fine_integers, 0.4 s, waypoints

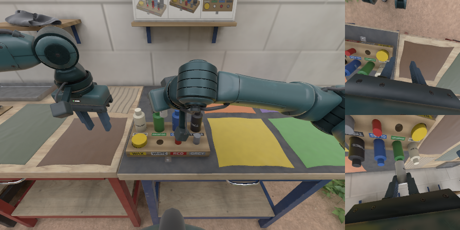R 473 28 1041, 70 32 -64, -42 91 0, 23. L 415 206 1005, 8 -1 -100, 8 100 0, 41. Base. Head 0 39. Camera 115 0 1286, 78 0 -63, 0 -100 0
47341,2795,104141,-4909,22231,2304,2263,41547,20593,100462,1297,30556,-78,4084,0,0,0,-14,6806

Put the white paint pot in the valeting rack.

47038,4560,95787,-4917,22231,2310,0,41564,20598,100449,1298,30558,-80,4084,-17,1,0,-13,6811
